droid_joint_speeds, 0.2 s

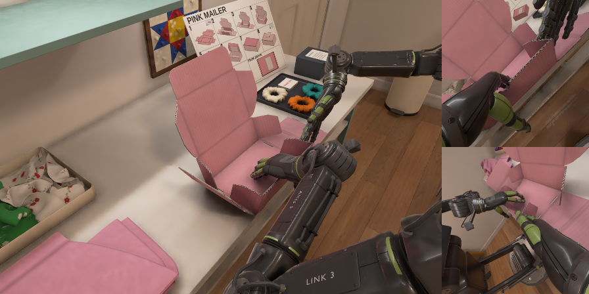R joints 48 58 -60 93 130 -82 11, 334 -179 101, -85 45 -27, 53 72 -46, 29, tips 56 104 75, 26 142 100, 5 153 102, -17 145 97, -39 121 88. L joints 38 25 -71 127 7 -93 65, 379 16 10, 9 -2 -100, -97 21 -10, 96, tips 15 12 123, 21 -104 125, 4 -108 125, -13 -107 122, -28 -104 103. Torso joints 342. Base. Camera 135 528 596, 50 -58 -64, -76 -65 0

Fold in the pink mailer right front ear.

[0.13, -0.24, -0.06, -0.21, -0.05, -0.28, 0.00, 0.69, 0.000, 0.000, 0.000, 0.006, 0.004, -0.008, 0.000, 0.000, 0.000, 0.000, 0.000, 0.000, 0.000, 0.000, 0.000, 0.00, -0.01, 0.00, 0.00, 0.00, 0.00, 0.00, 0.00, 0.000, 0.000, 0.000, 0.000, 0.000, 0.000, 0.003, 0.010, 0.001, 0.000, 0.000, 0.000, 0.000, 0.000, 0.000, 0.000, 0.000, 0.000, 0.00]
